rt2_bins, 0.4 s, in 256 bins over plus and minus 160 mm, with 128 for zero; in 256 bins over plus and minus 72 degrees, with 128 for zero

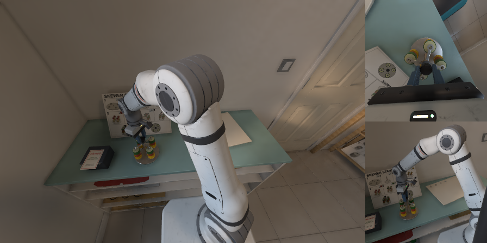R 438 325 151, 0 0 -100, -87 49 0, 30. Base. Camera 6 143 671, 72 -6 -69, -9 -100 0

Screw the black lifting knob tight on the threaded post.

0 128 128 127 128 128 197 150 128 128 128
